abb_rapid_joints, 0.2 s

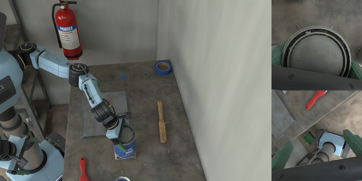R joints 95 32 -69 76 -73 94 -151, 522 -120 244, 0 46 -89, 34 -84 -43, 110. L joints 86 15 -73 45 52 -83 58, 697 230 114, 40 24 -88, 50 -87 0, 102. Torso joints 278. Camera 1180 -278 1158, -45 53 -72, 78 63 -1
T_ROB_R: MoveAbsJ [94.7,31.8,-69.1,76.1,-72.7,93.8,-150.7], vmax, fine, tool0;
T_ROB_R: g_MoveTo 110.0;
T_ROB_L: MoveAbsJ [86.0,15.3,-73.4,45.2,52.4,-83.3,58.0], vmax, fine, tool0;
T_ROB_L: g_MoveTo 102.4;
Set_torso [278.5];

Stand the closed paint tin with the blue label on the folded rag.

T_ROB_R: MoveAbsJ [94.7,32.0,-69.0,76.4,-72.6,93.8,-150.6], vmax, fine, tool0;
T_ROB_L: MoveAbsJ [84.8,14.9,-73.4,44.4,51.7,-81.8,58.0], vmax, fine, tool0;
T_ROB_L: g_MoveTo 92.5;
